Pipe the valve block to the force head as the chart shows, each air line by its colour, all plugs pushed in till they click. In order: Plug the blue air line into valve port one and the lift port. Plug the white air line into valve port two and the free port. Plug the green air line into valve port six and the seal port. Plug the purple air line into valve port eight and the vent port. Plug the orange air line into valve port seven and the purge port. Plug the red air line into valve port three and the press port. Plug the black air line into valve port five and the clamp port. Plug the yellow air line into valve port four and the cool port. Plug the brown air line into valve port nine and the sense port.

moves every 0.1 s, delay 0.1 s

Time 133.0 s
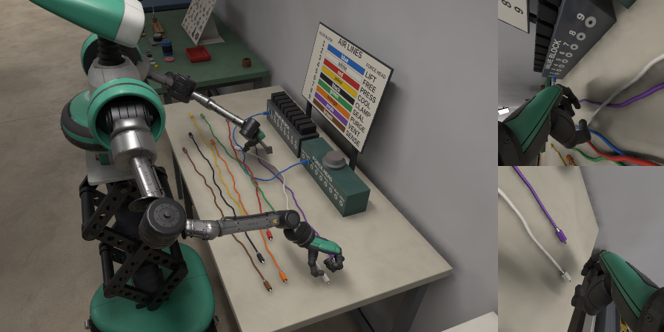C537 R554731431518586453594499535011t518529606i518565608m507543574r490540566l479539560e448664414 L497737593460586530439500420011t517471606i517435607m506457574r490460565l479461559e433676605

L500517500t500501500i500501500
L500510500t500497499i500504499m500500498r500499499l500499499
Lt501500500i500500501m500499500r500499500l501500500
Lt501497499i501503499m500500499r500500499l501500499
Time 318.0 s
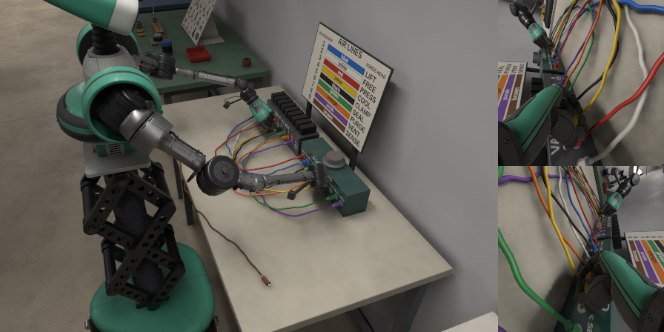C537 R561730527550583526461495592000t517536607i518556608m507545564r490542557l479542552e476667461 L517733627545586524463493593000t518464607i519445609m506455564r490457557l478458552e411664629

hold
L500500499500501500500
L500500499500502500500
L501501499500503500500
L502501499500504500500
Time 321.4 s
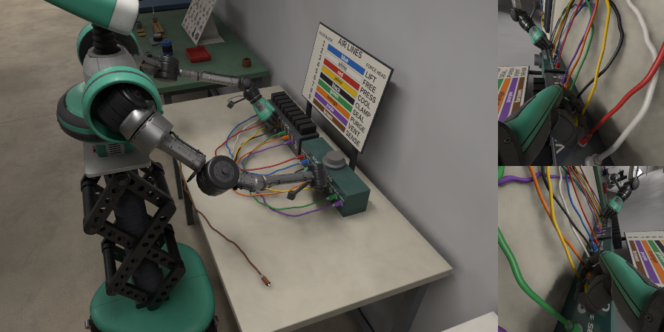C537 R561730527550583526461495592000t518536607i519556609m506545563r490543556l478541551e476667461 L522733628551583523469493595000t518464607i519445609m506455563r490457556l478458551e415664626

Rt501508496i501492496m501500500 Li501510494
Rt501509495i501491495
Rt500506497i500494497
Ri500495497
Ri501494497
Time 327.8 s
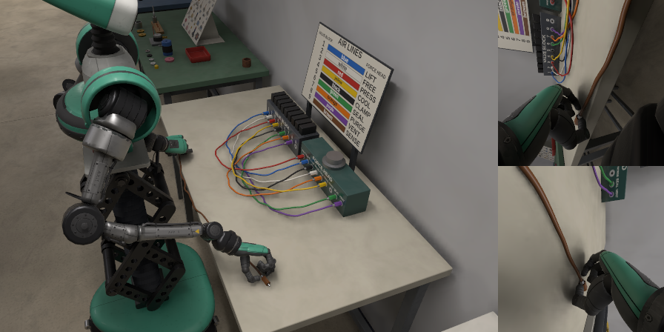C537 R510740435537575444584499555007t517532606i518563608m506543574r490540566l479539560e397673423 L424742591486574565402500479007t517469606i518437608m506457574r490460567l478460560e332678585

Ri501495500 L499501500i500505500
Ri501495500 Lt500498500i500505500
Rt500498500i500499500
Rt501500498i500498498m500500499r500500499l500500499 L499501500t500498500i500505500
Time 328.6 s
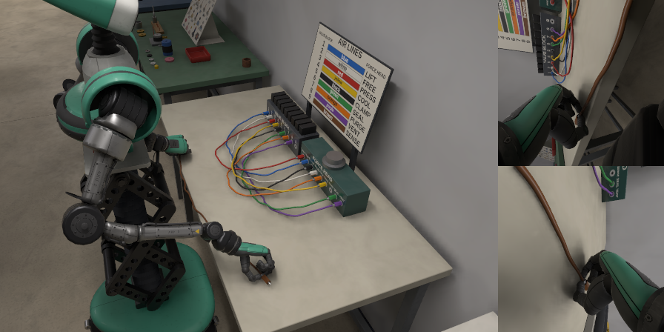C537 R510741435536575444584500554000t518536605i519556606m506543571r490540563l479539557e397673423 L424742591486574565402500479000t517465606i518444608m506457574r490460566l478460560e332678585

Rt500501500i500499500l501500498 Lt501492496m500500497r500500497l501500497
Rt500496502i500504501m500500499r500500499l501500499 Li502508496m500500497r500500497
Rt498489502i498513501m500500502r500500502l500500502 Lm500500497r500500497l500500498
Rt498485501i498518501m500501504r500501504l500499503 Lm500500497r500500497l500500498
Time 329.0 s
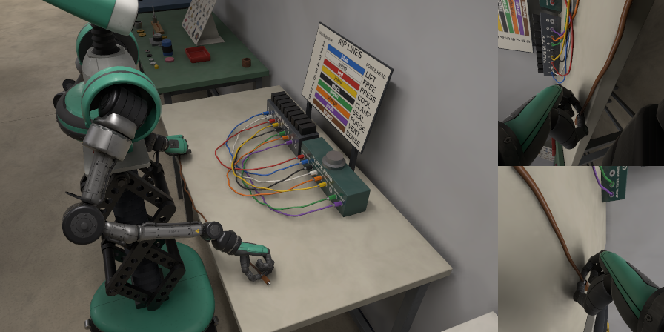C537 R510740435536575444584500554001t518534606i519558607m506543569r490540561l479540555e397672423 L424742591486574566402500479000t517464606i519444608m506457570r490460563l479460557e332678585

Rt498487501i497517500r500500504 Lt501492496m500500497r500500497l500500498
Rt500491501i498512500m500500503r500500502l500500502
Rt500496500i499508500r500500501l500500502 Lm500500497r500499497l500499498
Rr500500501
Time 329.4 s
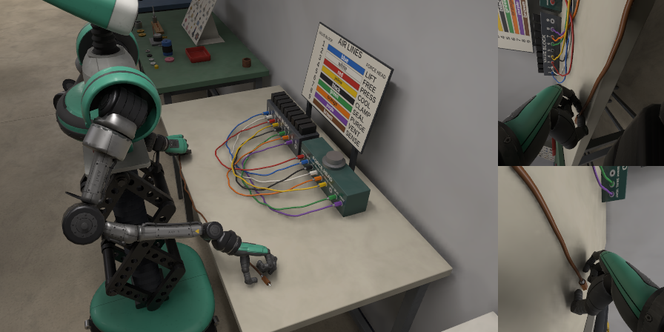C537 R510741435536575444584500554026t516519607i516577607m506544573r490540565l479539559e397673423 L424742591486574566402501479000t517464606i520444608m506457567r490460560l479460554e332678585

Ri500499500 Lm500500497l500499498
Rt500502499
R500499500t501505499i501494499m500500498r500500498l500500498 Lm500499498r500499499l500499498
Rt501508498i501492498m500500497r500500497l501500497
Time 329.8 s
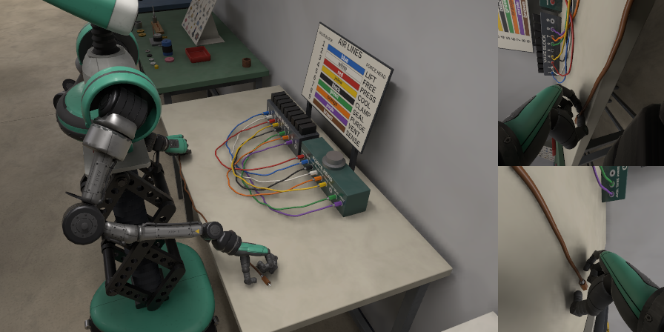C537 R510741435536575444584500554025t516520606i516577607m506543574r490540566l478539559e397672423 L424742591486574566402501479000t517464606i520444608m506456564r490459557l478459552e332678585

Rt501507498i501493498m500500497r500500497
R501498500t500496500i500501501m500500502r500500502l500500502 Lm500499499r499499499
R501497500t499493501i499504502r500500502l500500502
R500494500r500500502
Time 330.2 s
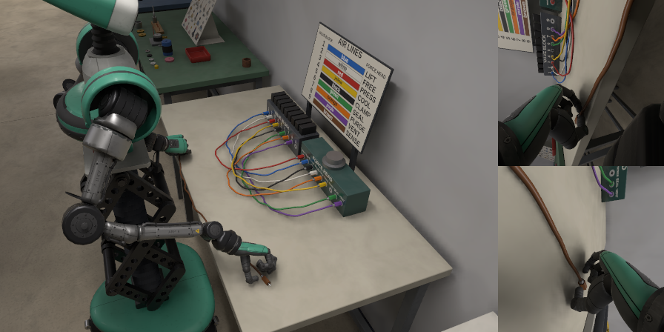C537 R510740435536575444584500554020t517523605i517572606m506543573r490540565l479539558e397672423 L424742591486574566402501479000t517464606i520444608m506455563r490458556l478458551e332678585

R499491500
R498487499
R497484498t500502500i500497500
R497485497t501507500i501492500
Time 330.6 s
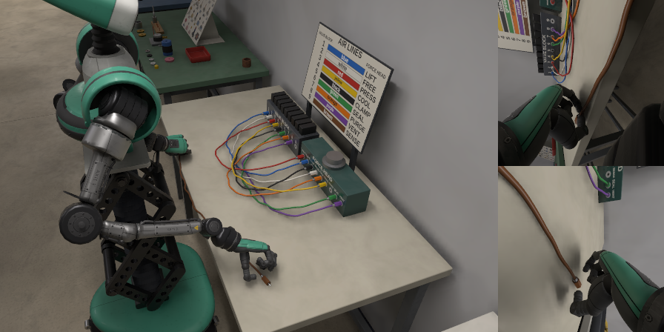C537 R509736434536575444584500554026t516518606i516575608m506543574r490540566l479539559e397670421 L424742591486574566402501479000t517464606i520444608m506455562r490458556l478458551e332678585

R497487498t501507501i500497500
R499492499t500502500i500498499m500500499r500500499
R500497500499500500500t500497500i500498500m500500501r500500501
Rt501501499i501495500m500500501
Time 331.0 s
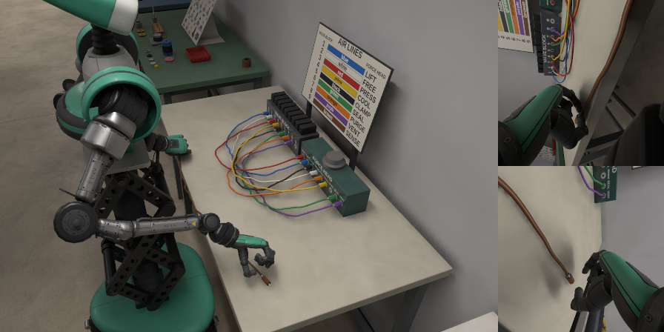C537 R508731434536575444584500554019t516523606i517570607m506543574r490540565l479539559e396667419 L424742591486574566402501479000t517464606i520444608m506455562r490458556l478458551e332678585

Rt501503500m500500501r500500501
hold
Rt500504500
Rt500502500
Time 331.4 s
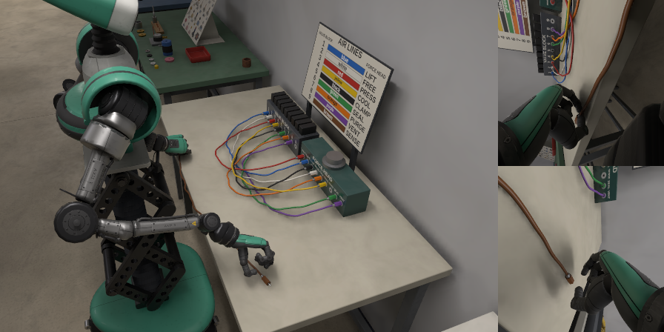C537 R508731434536574444584500554013t517526606i518566607m506543575r490540566l479539559e396667419 L424742591486574566402501479000t517464606i520444608m506455562r490458556l478458551e332678585

Rt500501499i500497499m500500499r500500499
R500501500t500501500i500498500
R501507502500498500500i500499500
R502514503500496500500t500504499i500497499m500500498r500500499l500500499
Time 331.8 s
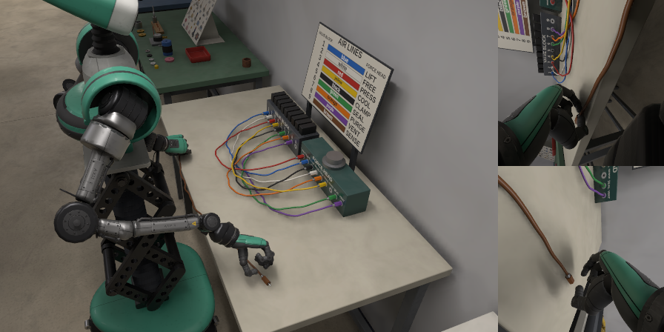C537 R509732434537574444583500555010t517528606i518564607m506543574r490540566l479539559e396668420 L424742591486574566402501479000t517464606i520444608m506455562r490458556l478458551e332678585

R502517503500496500500t501500500i500499500m500500501r500500501l500500501
R502516502500497500500t500503499i500497499m500500499r500500499l500500499
R501514502t500500501i500502501m500500501r500500501l500500501
R500512501
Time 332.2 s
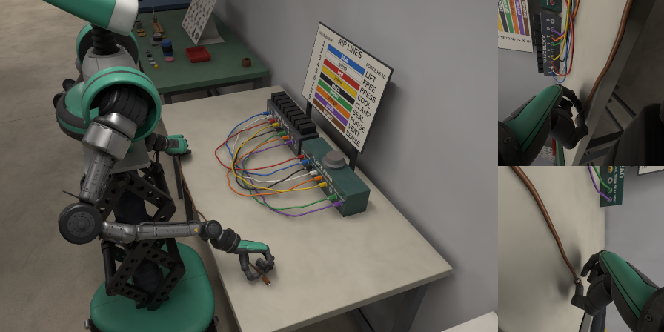C537 R509739435539574446581500559007t517531606i518562607m506543573r490540565l479539559e397670421 L424742591486574566402501479000t517464606i520444608m506455562r490458556l478458551e332678585

R500507500
hold
R499502500
hold
Ri499501501
Rt501499500
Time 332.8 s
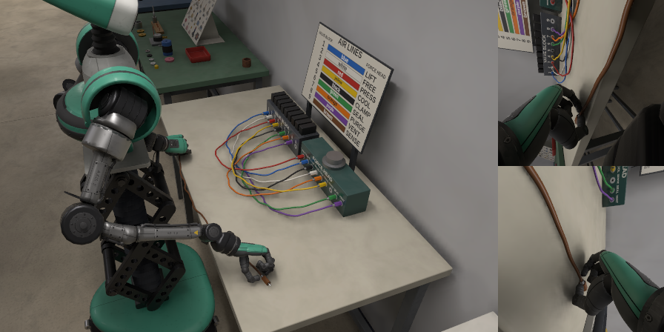C537 R510741435540574446581500559008t517530606i518563607m506543574r490540566l478539560e397671422 L424742591486574565402501479000t517464606i520444608m506455562r490458556l478458551e332678585

hold
Ri499502502
Rt501502500i500499501
R500501500t500504501i500496501
R500500499501500501500
Rt500504500i501495500
Ri501495500
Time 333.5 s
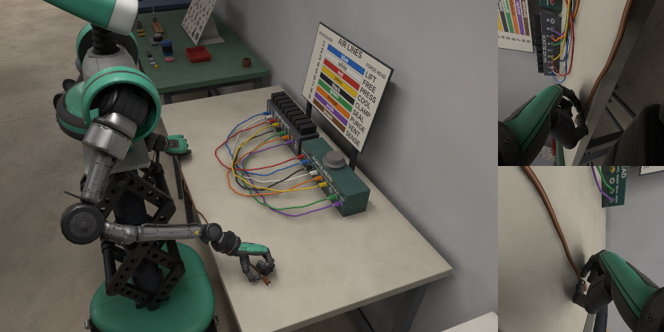C537 R510740435539575447581500559003t517534607i518560608m506543574r490540566l478539560e398670421 L424742591486574565402501479000t517464606i520444608m506455562r490458556l478458551e332678585

Ri501495500
Rt500502500i500495500
Rt500499499i500499499
Rt500502498i500497498m500500499r500500498l501500498
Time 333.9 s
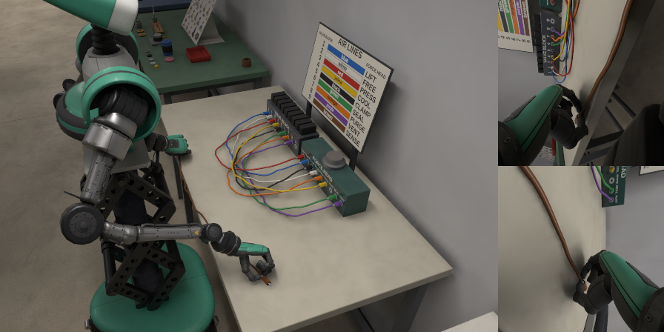C537 R510740435539575447581500559000t518535607i519556608m506543574r490540566l478539560e398670421 L424742591486574565402501479000t517464606i520444608m506455562r490458556l478458551e332678585

Rt501506496i501495496m500500497r500500497
Rt501506497i501495497l501500497
R500499500t501506497i501494497m500500497r500500497l501500497 L499500500
R502491502m500500497r500500497 L502491500
